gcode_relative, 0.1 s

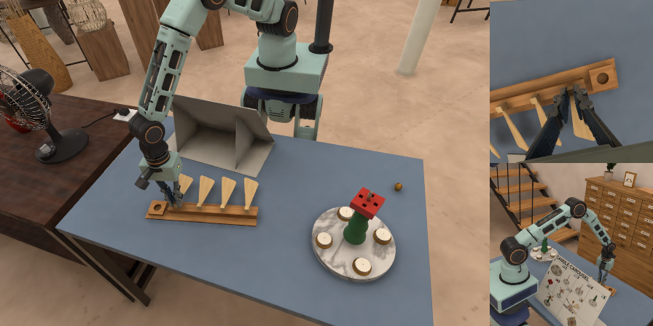R 575 -176 58, 5 1 -100, 22 -98 0, 12. Base. Camera 971 266 771, -62 -29 -73, -34 94 -9

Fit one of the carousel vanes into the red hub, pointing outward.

G91 G1 X-0.7 Y0.2 Z9.9 A0.0 B0.0 C0.0 S0.4
